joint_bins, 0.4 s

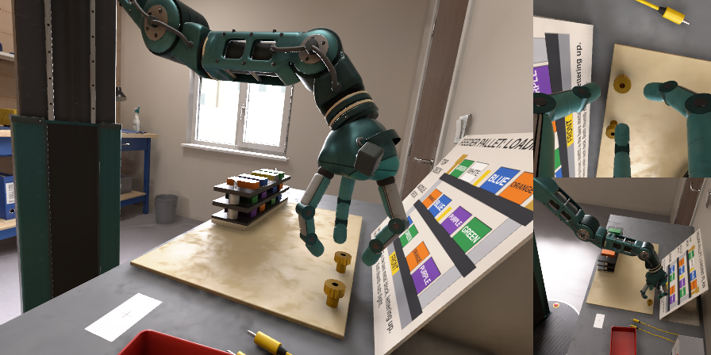R joints -18 42 45 -12 -48 -161, 638 163 98, 0 0 -100, -100 -6 0, 55, tips 0 -36 152, 31 18 152, -31 18 152. Torso joints 826. Base. Camera 799 -158 235, -69 71 -17, 70 71 10

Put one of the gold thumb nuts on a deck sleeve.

128 128 131 128 125 127 96 128 128 128 128 128 128 128 128 128 119 128 128 128
